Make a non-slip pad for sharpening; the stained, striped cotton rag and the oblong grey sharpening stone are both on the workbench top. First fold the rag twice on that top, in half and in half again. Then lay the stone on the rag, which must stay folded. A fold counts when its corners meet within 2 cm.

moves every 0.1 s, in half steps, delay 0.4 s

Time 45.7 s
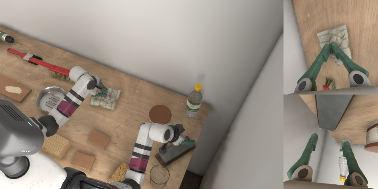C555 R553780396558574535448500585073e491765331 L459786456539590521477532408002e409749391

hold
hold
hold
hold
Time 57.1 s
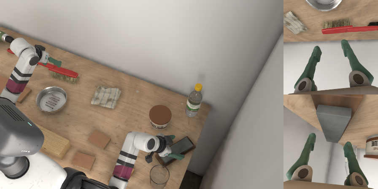C555 R543788384565572523466500594083e475770325 L400751474529586541406516531060e363744410

hold
R499498498500500500460
R500498500500500500460
R500500500500500500460
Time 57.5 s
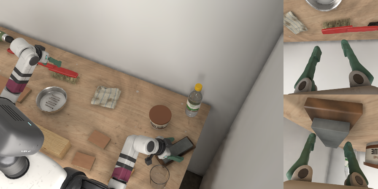C555 R542792384566572524466500594083e474771324 L400751474529586541406516531060e363744410

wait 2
R500500500500500500460
R500500500500500500460
R500500500500500500460
R500500500501500502490
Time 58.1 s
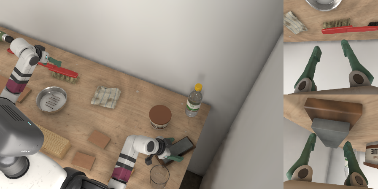C555 R542792384565572524466500594078e474771324 L400751474529586541406516531060e363744410

R500500500500500500490
R502500499500500500490
R500500500500502500490
R500500500500502500490
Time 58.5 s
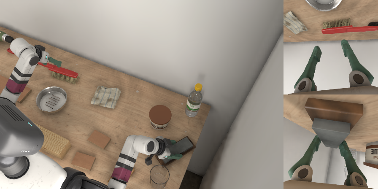C555 R542792384565572524466500594054e474771324 L400751474529586541406516531060e363744410

R500500500500500500490
hold
hold
R502498499
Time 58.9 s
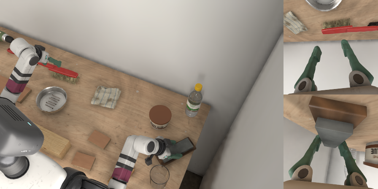C555 R542792384565572524465500594051e474771324 L400752474529586541406516531060e363744410

R502486499
R502472499
R500462500
R497462500
R497472500
R498486501
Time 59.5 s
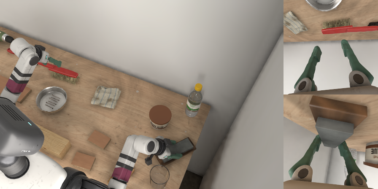C555 R542792384565572524465500594051e474771324 L400752474529586541406516531060e363744410

R500494500
hold
R499496498
L499500498
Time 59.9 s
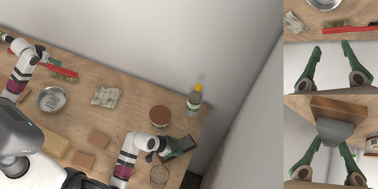C555 R542785384565572524465500594050e475770326 L400751474529586541406516531060e363744410

hold
hold
hold
R497496500
hold
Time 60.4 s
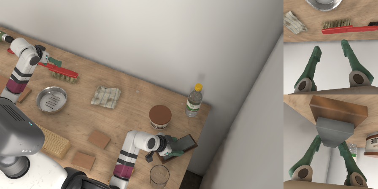C555 R542784384565572524465500594050e476770326 L400752474529586541406516531060e363744410

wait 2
R497476503500496500500
R495452507500492500500
R490434513500488500500
R485426516498482501500
R474432525497470503500
R462448533495458504500
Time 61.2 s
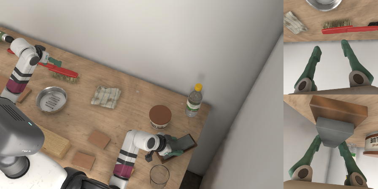C555 R542782384565572525464500593050e476770327 L400752474529586541406516531060e363744410

R455466536498450504500
R452480536498448504500
R449488536500446503500
R448492537501446502500
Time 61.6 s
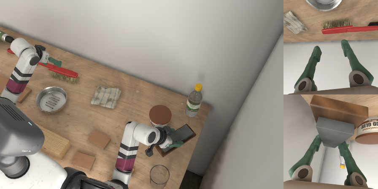C555 R539768388559573533451501587050e480767333 L400752474529586541406516531060e363744410

R446496538502448499500
R444496543502448499500
R441496545500446500500
R440498546500446500500
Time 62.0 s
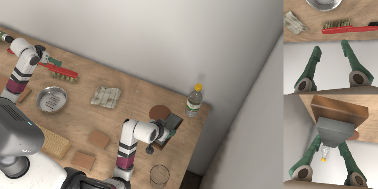C555 R529763397541576551421500562050e482766335 L400752474529586541406516531060e363744410

R438500548500448500500
R437502549501448502500
R431502554504448502500
R426504558504448502500
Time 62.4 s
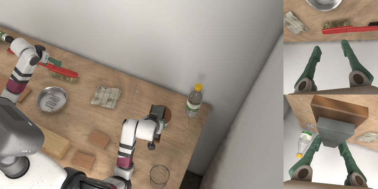C555 R517763406518575563404500526050e482765336 L400752474529586541406516531060e363744410

R424506562504454502500
R423508566507462502500
R424510568506470500500
R424512568503476500500
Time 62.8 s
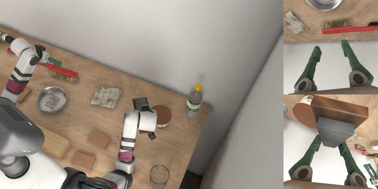C555 R503764417492575566401500487050e483762341 L400752474529586541406516531060e363744410

R425512567501480502500
R428514567501482502500
R431518564501484502500
R436524560503488500500
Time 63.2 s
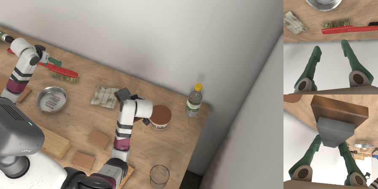C555 R487766432472573562409500458050e478757351 L400752474529586541406516531060e363744410

R442534552503492500500
R450544543500496500500
R461548531500498500500
R471548522
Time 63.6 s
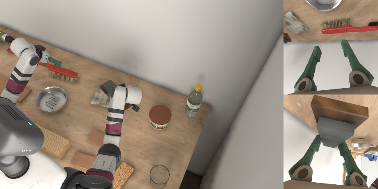C555 R472770447462572558416500445050e472749361 L400752474529586541406516531060e363744410

R482544513
R493540504
R499534498
R502526499
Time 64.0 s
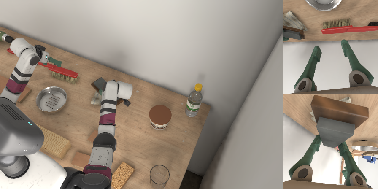C555 R461780458460572556419500441050e468742367 L400752475529586541406516531060e363744410

R502512499
hold
hold
R499502498500500500526
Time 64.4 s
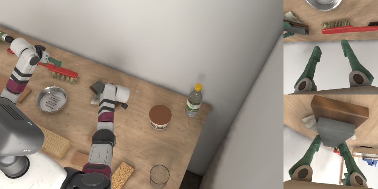C555 R459789460459572556419500441050e468739369 L400752475529586541406516531060e363744410

hold
hold
hold
hold
hold
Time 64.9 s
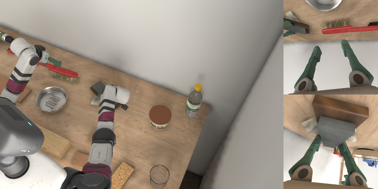C555 R459791460460572556419500442050e468738369 L400752474529586541406516531060e363744410

hold
R500500500
R500496500500500500503
R500476500
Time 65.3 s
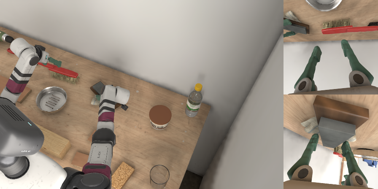C555 R459791459460572556419500442073e468738369 L400752474529586541406516531060e363744410

R502456499500500500508
R509438489498502501500
R519432476497504503513
R536440456493508504500
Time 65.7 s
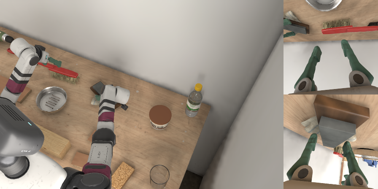C555 R459790460460572556419500442076e468738369 L400752474529586541406516531060e363744410

R551452443491510505506
R559456436491510505500
R557458435490508503506
R548466443490508503500
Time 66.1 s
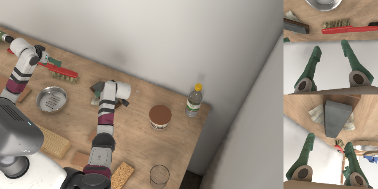C555 R462777456460573556417499444089e467743366 L400752474529586541406516531060e363744410

R537474457493506504500
R523484475494504502500
R511492488
R505496496
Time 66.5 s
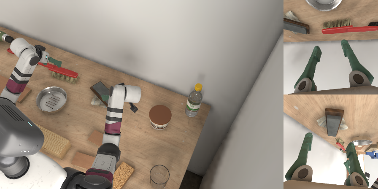C555 R474767442463575555413493451100e472750360 L400752474529586541406516531060e363744410

hold
hold
hold
hold
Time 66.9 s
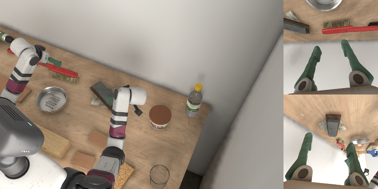C555 R478764437463576554412490454100e476751358 L400752474529586541406516531060e363744410

hold
R502500499
hold
hold
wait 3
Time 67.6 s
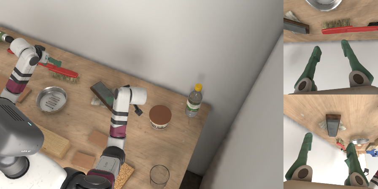C555 R478764437463576553412490454100e477751358 L400752474529586541406516531060e363744410

hold
hold
hold
hold
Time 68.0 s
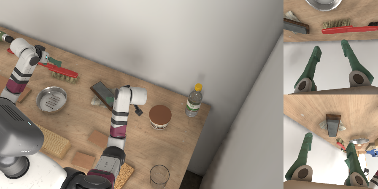C555 R478764437463576553412490454100e477751358 L400752474529586541406516531060e363744410

hold
hold
hold
hold
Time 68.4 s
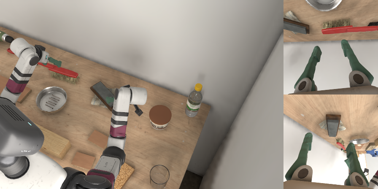C555 R478764437463576553412490454100e477751358 L400752474529586541406516531060e363744410

done
